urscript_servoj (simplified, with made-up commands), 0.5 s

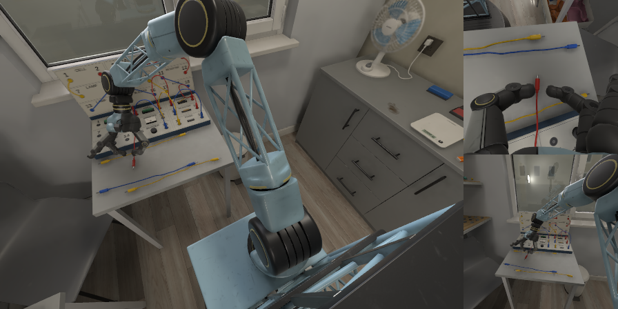R joints 4 43 35 92 4 67 -48, 620 330 59, -43 29 -86, 32 94 15, 18, tips 0 -22 158, 30 125 157, 0 20 160, -30 124 157. Torso joints 329. Base. Camera 6 170 692, 53 -27 -80, -46 -89 0
servoj([0.0629, 0.7491, 0.6164, 1.5995, 0.0702, 1.1756, -0.8463])
rq_move(224)
set_thumb([0.000, -0.022, 0.158])
set_index([0.030, 0.125, 0.157])
set_middle([0.000, 0.020, 0.160])
set_ring([-0.030, 0.124, 0.157])
set_torso([0.329])
set_base([0.000, 0.000, 0.0000])

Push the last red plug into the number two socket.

servoj([0.0498, 0.7903, 0.6007, 1.5972, 0.0498, 1.1492, -0.8551])
set_middle([0.000, 0.019, 0.160])
set_ring([-0.030, 0.125, 0.157])
set_base([0.000, 0.000, -0.0003])
